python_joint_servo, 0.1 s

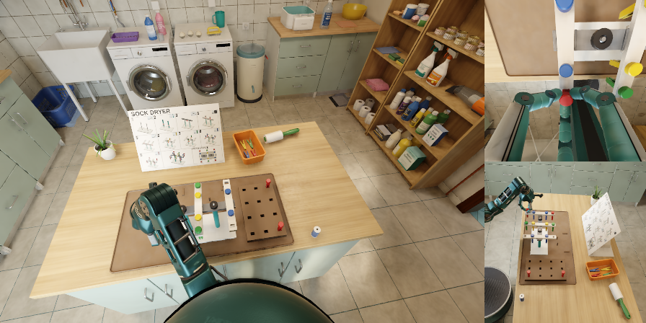R joints -38 15 116 21 -97 155, 371 280 1074, 0 0 -100, -30 -95 0, 15, tips 0 -15 151, 15 9 151, -14 8 151. Torso joints 842. Base. Head 5 49. Camera 108 6 1735, 66 5 -75, 8 -100 0
arm.servo_j([-0.669, 0.270, 2.026, 0.369, -1.684, 2.704])
arm.gripper.move(0.015)
arm.move_thumb(0.000, -0.015, 0.151)
arm.move_index(0.015, 0.009, 0.151)
arm.move_middle(-0.014, 0.008, 0.151)
torso.move(0.842)
base.move(0.000, 0.000, 0.000)
head.move(0.080, 0.853)

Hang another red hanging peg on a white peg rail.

arm.servo_j([-0.669, 0.248, 2.005, 0.368, -1.641, 2.687])
arm.gripper.move(0.000)
arm.move_thumb(0.000, -0.006, 0.147)
arm.move_index(0.002, 0.002, 0.144)
arm.move_middle(-0.001, 0.002, 0.144)
